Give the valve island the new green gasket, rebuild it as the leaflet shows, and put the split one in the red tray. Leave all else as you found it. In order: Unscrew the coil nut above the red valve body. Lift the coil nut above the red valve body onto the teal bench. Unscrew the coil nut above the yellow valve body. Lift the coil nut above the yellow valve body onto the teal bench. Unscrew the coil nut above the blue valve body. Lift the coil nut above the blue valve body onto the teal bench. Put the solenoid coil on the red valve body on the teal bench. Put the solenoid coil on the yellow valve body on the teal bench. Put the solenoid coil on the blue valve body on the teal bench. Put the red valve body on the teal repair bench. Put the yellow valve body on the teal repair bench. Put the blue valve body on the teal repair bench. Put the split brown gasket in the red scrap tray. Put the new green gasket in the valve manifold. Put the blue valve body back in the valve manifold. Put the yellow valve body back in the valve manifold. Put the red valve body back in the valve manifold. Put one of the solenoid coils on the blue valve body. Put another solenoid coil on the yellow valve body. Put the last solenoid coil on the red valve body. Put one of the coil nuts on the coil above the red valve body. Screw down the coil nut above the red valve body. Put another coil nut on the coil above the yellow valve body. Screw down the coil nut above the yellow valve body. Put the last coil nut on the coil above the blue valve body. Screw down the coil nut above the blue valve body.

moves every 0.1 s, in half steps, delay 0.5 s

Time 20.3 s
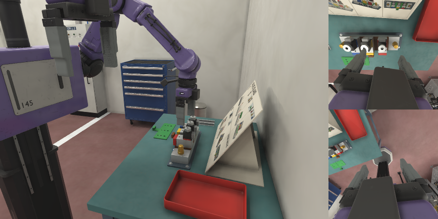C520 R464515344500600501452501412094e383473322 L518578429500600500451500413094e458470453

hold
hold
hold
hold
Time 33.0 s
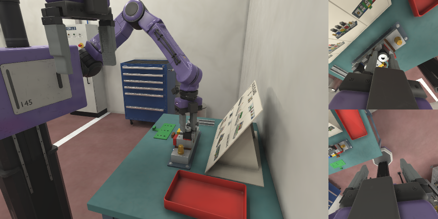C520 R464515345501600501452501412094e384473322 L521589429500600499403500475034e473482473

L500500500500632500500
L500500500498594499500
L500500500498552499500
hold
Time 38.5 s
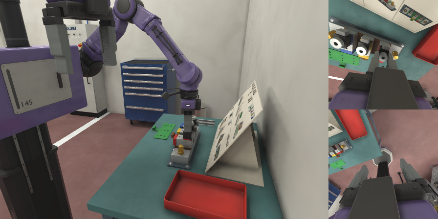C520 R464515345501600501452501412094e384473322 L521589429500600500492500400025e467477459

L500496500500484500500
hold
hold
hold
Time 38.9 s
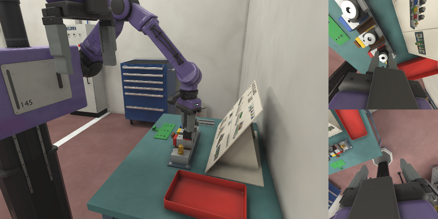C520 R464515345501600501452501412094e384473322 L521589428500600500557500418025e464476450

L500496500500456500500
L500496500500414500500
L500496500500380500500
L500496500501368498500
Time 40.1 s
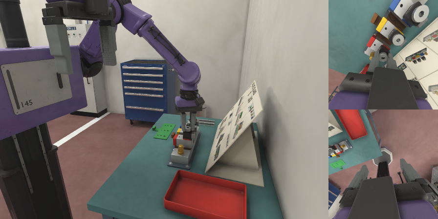C520 R464515345501600501452501412094e384473322 L521589428500600500598500521025e459478438

hold
hold
L500498500
L500500500501500498515
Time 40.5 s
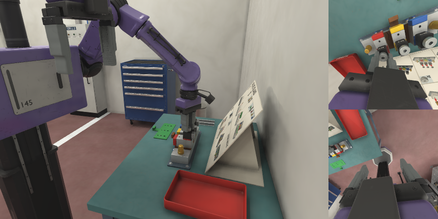C520 R464515345501600501452501412094e384473322 L521589429500600500575500566025e457480432

L500502500501500498509
L499502502500506500500
L499502502500544500500
L499500502500586500500
L500500500500618500500
L500500500500630500500
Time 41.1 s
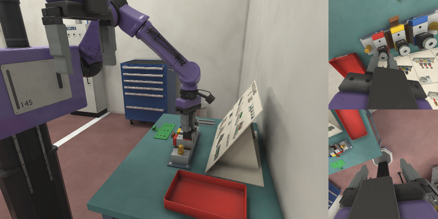C520 R464515345501600501452501412094e384473322 L522589429500600500575500566040e457480432

L500500500500634500500
L501500498500636500500
L501500498500636500500
L500500500500636500500
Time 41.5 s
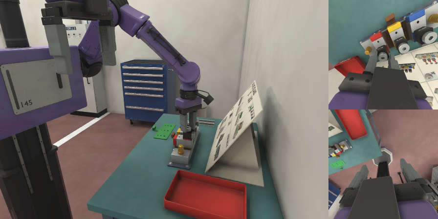C520 R464515345501600501452501412094e384473322 L522589429500600500587500550034e457480434

L498500499500636500500
L498498499500636500500
L498498499500636500500
L500498500500636500500
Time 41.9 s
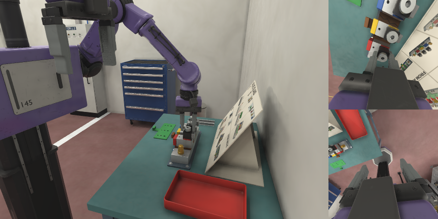C520 R464515345501600501452501412094e384473322 L521589428500600500594500467034e462477443

L499500502500636500500
L499500502500636500500
L499500502500636500500
L500500500500636500500
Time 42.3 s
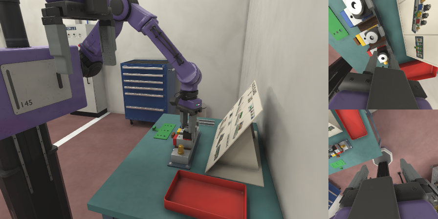C520 R464515345501600501452501412094e384473322 L521589428500600500552500415034e464477450

L500500500500636500500e526522565
L501500498500636500500
L502500501500636500500
L502500501500636500500
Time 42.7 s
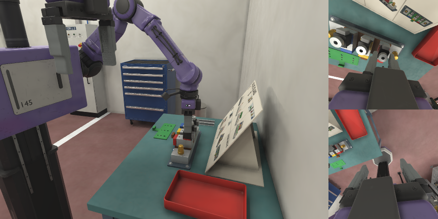C520 R464515345501600501452501412094e384473322 L521589429500600500467500406034e469477462

L500500500500634500500
L500500500500634500500
L500498500498636499500e519538556
L500498500498636499500
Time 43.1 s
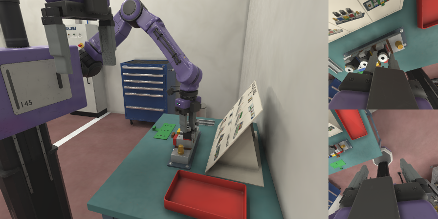C520 R464514345501600501452501412094e384473322 L521589429500600500410499457034e473481472

L500498500500636500500
L500500500500636500500
L500500500500636500500e511544541
L500500500500636500500
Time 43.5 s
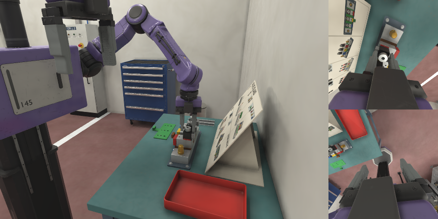C520 R464515345501600501452501412094e384473322 L521589429499600500403499524034e475485479

L500500500498636499500
L499500502498636499500
L499500502500636500500
L500500500500628500500e507536525
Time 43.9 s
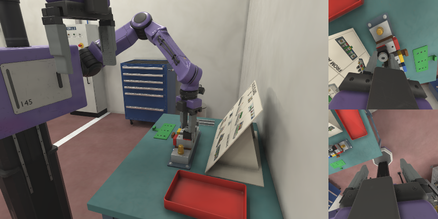C520 R464514345501600501452501412094e384473322 L521589429499600500448499586034e478492487

L500500500500592500500
L500500500500550500500
hold
hold
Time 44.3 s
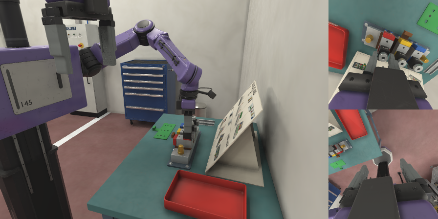C520 R464515345501600501452501412094e384473322 L521589429500600500534500594034e480500493

hold
hold
L500498500500500500493
hold
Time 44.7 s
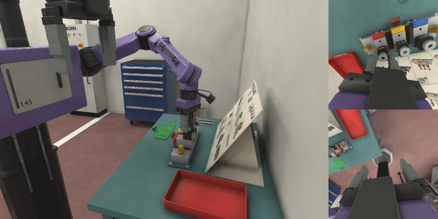C520 R464514345501600501452501412094e384473322 L522589429500600501574500568034e481503495

hold
L500500500500500500493
hold
hold
hold
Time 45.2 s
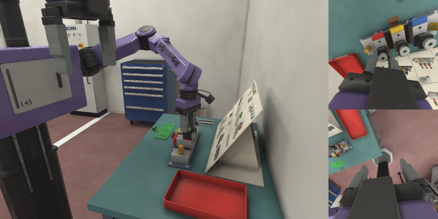C520 R464515345501600501452501412094e384473322 L521589429500600501575499566034e481503496

L500500500500500500493
L500500500500500500504
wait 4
L500496500500484500500
L500494500500464500500
L500492500500426500500
L500492500500394500500
L500492500500370500500e491466479
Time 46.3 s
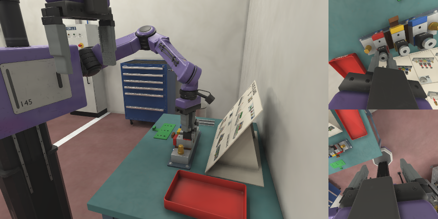C520 R464515345501600501452501412094e384473322 L521589429500600501575500566025e481503495

L500492500500362500500
L500492500500358500500
L500494500501358498500
L502494501501358498500e488456464
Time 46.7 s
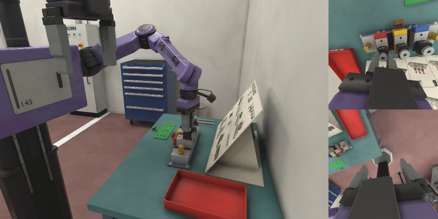C520 R464515345501600501452501412094e384473322 L521589429500600501556500583025e480502495

L502494501501358498500
L502494501500358500500
L502494501502358501500
L502494501502358501500
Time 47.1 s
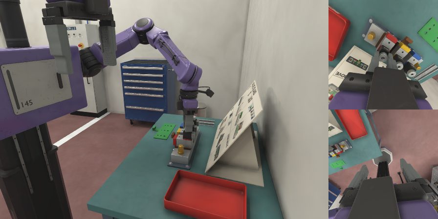C520 R464515345501600501452501412094e384473322 L521589429499600500471500596025e478494489

L500494500502358501500e479462443
L500496500503356499500
L500496500503356499500
L500496500503358499500
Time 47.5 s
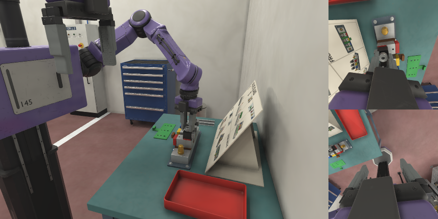C520 R464514345501600501452501412094e384473322 L521589429499600499415500553025e477489484

L500496500500358500500e476476441
L500496500500358500500
L500496500500358500500
L500496500500358500500
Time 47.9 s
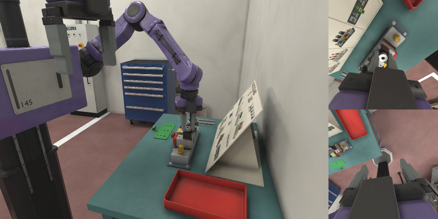C520 R464515345501600501452501412094e384473322 L521589429499600499403499474025e474482475

L500496500503358499500
L500496500503358499500
L500496500503358499500
L500496500501358498500e478498444
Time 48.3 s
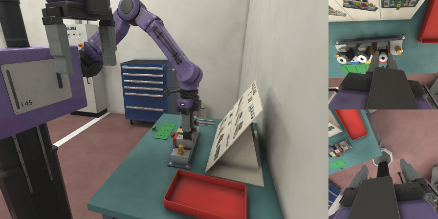C520 R464515345501600501452501412094e384473322 L521589429500600499462499407025e469477462

L500496500501358498500
L500496500500358500500
L500496500500358500500
L500496500500358500500
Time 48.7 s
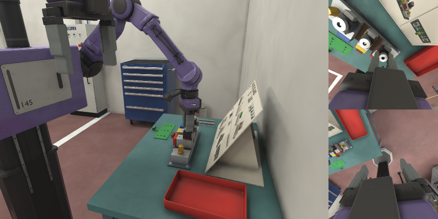C520 R464515345501600501452501412094e384473322 L521589429500600500533500405025e465476454

L500496500503358499500
L500496500503358499500
L500496500503366499500
L500496500500404500500
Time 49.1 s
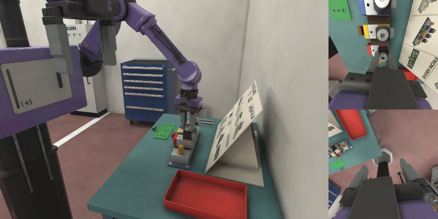C520 R464514345501600501452501412094e384473322 L521589429500600500591500459025e462476445

L500496500500448500500
hold
hold
hold
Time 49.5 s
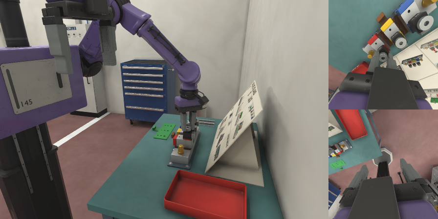C520 R464515345501600501452501412094e384473322 L521589429500600500592500539025e458479436

hold
L500500500
L502502501500500500514
L502502501500500500509
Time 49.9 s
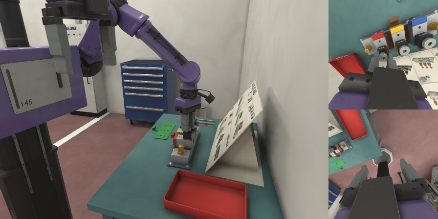C520 R464515345501600501452501412094e384473322 L521589429500600500575500566025e457480432

L500504500500506500500
L500502500500544500500
L498502499500586500500
L497500501500618500500
L497500501500630500500
L498500499500634500500
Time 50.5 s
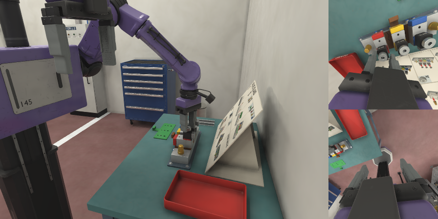C520 R464514345501600501452501412094e384473322 L522589429500600500575500566034e457480432

L500498500500636500500
L501498498500636500500
L500498500500636500500
L500500500500636500500
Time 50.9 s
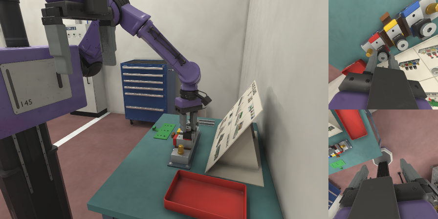C520 R464515345501600501452501412094e384473322 L522589429500600500594500534034e458479435

L500500500500636500500
L500500500500636500500
L500500500500636500500
L500500500500636500500
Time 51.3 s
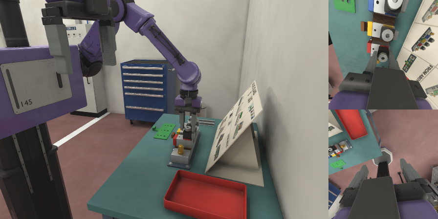C520 R464515345501600501452501412094e384473322 L521589428500600500591500458034e461477443

L500500500500636500500
L502500501500636500500
L502500501500636500500e525520567
L500500500500636500500
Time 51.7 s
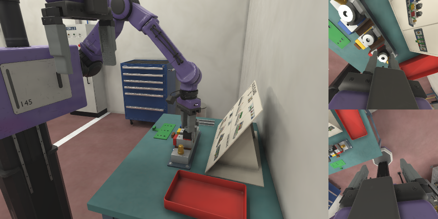C520 R464515345501600501452501412094e384473322 L521589428501600500534500406034e465476452

L500498500500636500500
L500498500500636500500
L500498500500636500500
L500500500500636500500
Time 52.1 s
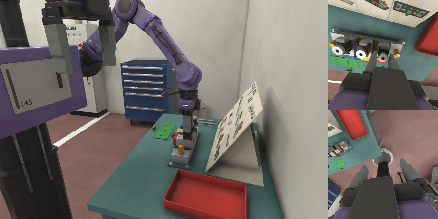C520 R464515345501600501452501412094e384473322 L521589429500600500458500409034e469477462

L500500500500636500500e521538557
L499500502500636500500
L502498501500634500500
L500500500500634500500
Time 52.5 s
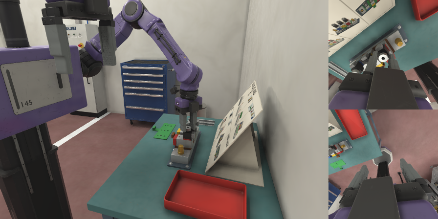C520 R464515345501600501452501412094e384473322 L521589429500600499403500475034e473482475

L500500500500634500500
L498500499500636500500e511544541
L500500500498636499500
L500500500498636499500
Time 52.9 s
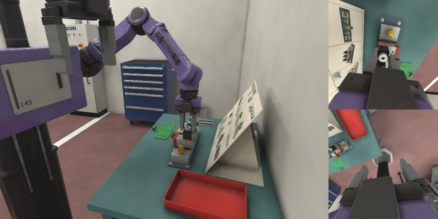C520 R464514345501600501452501412094e384473322 L521589429499600500410499543034e476487482

L500500500500636500500
L500500500500636500500
L498500499500628500500
L500500500500592500500
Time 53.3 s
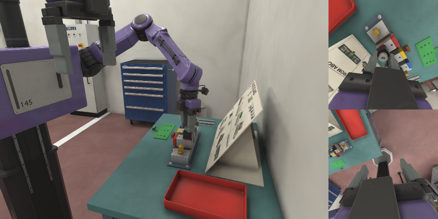C520 R464515345501600501452501412094e384473322 L521589429499600501475499597034e479495490

L500500500500550500500
hold
hold
hold
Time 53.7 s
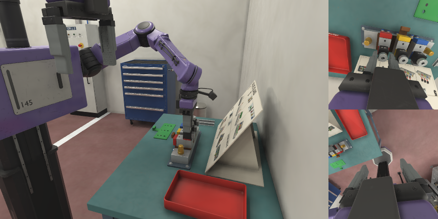C520 R464514345501600501452501412094e384473322 L522589429500600501542499591034e480500493

hold
L500500500500500500493
hold
hold
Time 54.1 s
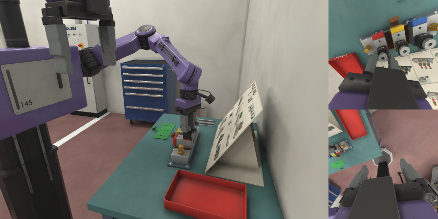C520 R464514345501600501452501412094e384473322 L522589429500600501575499567034e480502495

L498498499500500500493
hold
L500498500
hold
L500498500500500500493
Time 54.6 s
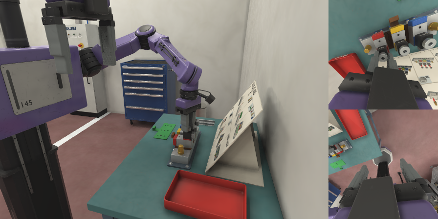C520 R464515345501600501452501412094e384473322 L522589429500600501575499566027e480502495

L500498500500500500504
hold
hold
hold
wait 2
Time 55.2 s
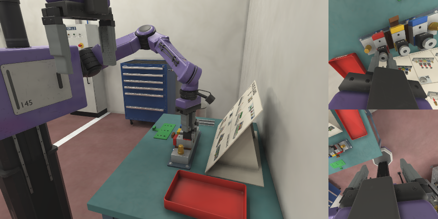C520 R464515345501600501452501412094e384473322 L522589429500600501575500566025e480502495

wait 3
L500494500500484500500
L499490502500464500500e498494503
L499490502500428500500
L500490500500394500500
L500490500500372500500
L500490500501360498500
L499490502501358498500e487460474
L499490502501358498500
L497490501500358500500
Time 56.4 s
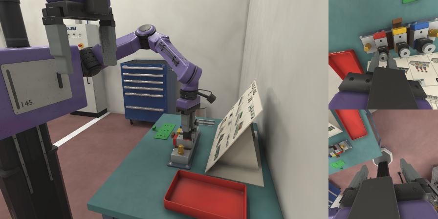C520 R464515345501600501452501412094e384473322 L522589429500600501562500578025e480502495

L498490499500358500500
L498490499500358500500
L497490501503358499500e484456452
L500490500503358499500
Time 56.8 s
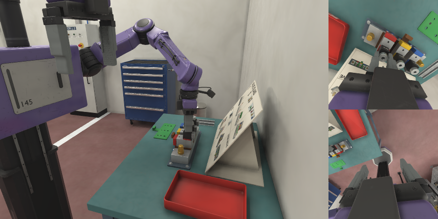C520 R464515345501600501452501412094e384473322 L521589429499600500481500598025e478494490

L500490500502358501500
L500490500500356500500
L500490500500356500500
L500490500501358498500
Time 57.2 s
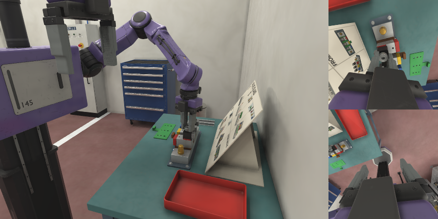C520 R464515345501600501452501412094e384473322 L521589429499600499421500561025e476489484

L500490500501358498500
L501490498503358499500
L501492498500358500500e474482440
L501490498500358500500
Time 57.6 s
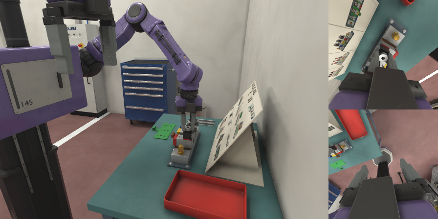C520 R464515345501600501452501412094e384473322 L521589429499600499401499484025e474482475

L503490499501358498500
L502492501501358498500
L502492501501358498500
L502492501501358498500
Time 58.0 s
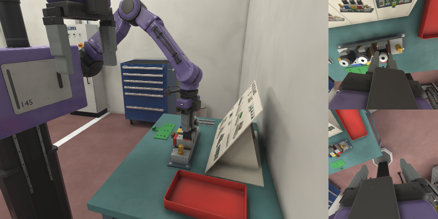C520 R464515345501600501452501412094e384473322 L521589429500600499444499417025e469478464

L502492501501358498500
L502492501501358498500
L500492500503358499500
L500492500503358499500
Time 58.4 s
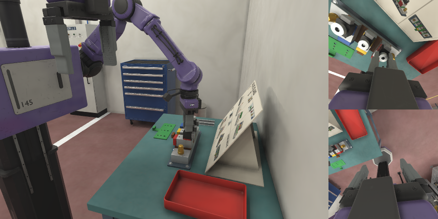C520 R464515345501600501452501412094e384473322 L521589428499600499523500403025e465476454

L500494500503358499500
L500494500501358498500
L500494500501366498500
L500494500500402500500
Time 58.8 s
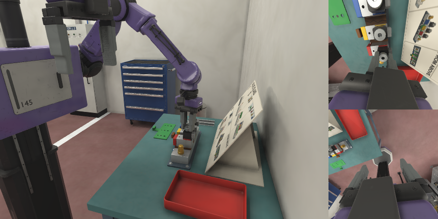C520 R464515345501600501452501412094e384473322 L521589428500600499587500450025e461477444

hold
hold
hold
hold
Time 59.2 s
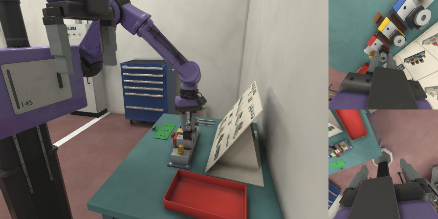C520 R464515345501600501452501412094e384473322 L521589429500600500592500539025e457480433

hold
L500496500
L500496500500500500515
L500496500500500500509
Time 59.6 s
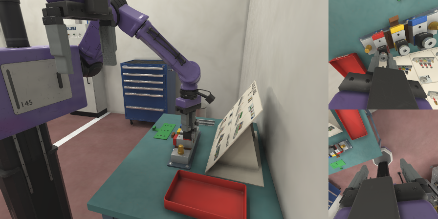C520 R464515345501600501452501412094e384473322 L522589429500600500575500566025e456481432

L496502503500508500500
L496504503500544500500
L498502503500586500500
L499500502500618500500
L499500502500632500500
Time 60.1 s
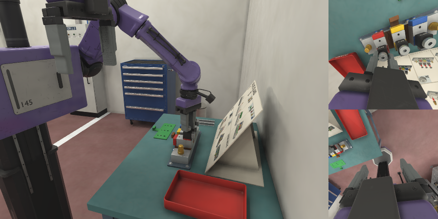C520 R464514345501600501452501412094e384473322 L522588428500600500574500567040e456480432

L500500500500636500500
L500500500500636500500
L498500499500636500500
L498500499500636500500
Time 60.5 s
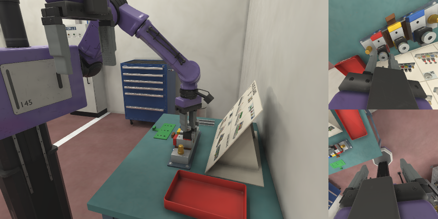C520 R464515345501600501452501412094e384473322 L522588429500600500590500543034e457479435

L498500499500636500500
L500498500500636500500e525496562
L502498501500636500500
L502498501500636500500
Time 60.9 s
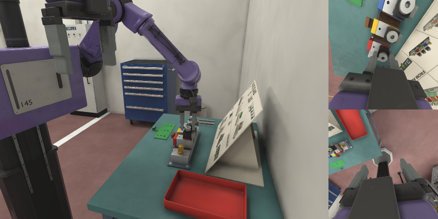C520 R464515345501600501452501412094e384473322 L521588428500600500594500467034e461477443

L502500501500636500500
L500500500500636500500
L500500500500636500500
L500500500500636500500
